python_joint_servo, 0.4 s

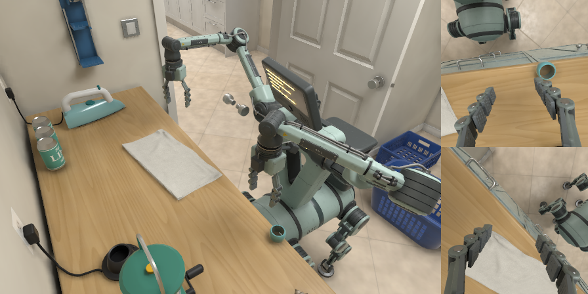R joints 11 130 4 99 -48 98 154, 390 -440 1029, 0 0 -100, -58 81 0, 80. L joints 141 47 -104 110 131 -100 68, 408 167 1017, 1 -2 -100, -9 100 -2, 72. Torso joints 231. Camera 828 619 1663, -41 -67 -62, -85 53 -1
right.servo_j([0.186, 2.263, 0.075, 1.730, -0.843, 1.705, 2.696])
right.gripper.move(0.080)
left.servo_j([2.467, 0.821, -1.822, 1.919, 2.278, -1.745, 1.178])
left.gripper.move(0.072)
torso.move(0.231)

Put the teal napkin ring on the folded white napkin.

right.servo_j([0.183, 2.265, 0.077, 1.731, -0.843, 1.704, 2.697])
left.servo_j([2.475, 0.995, -1.853, 1.963, 2.205, -1.833, 1.005])
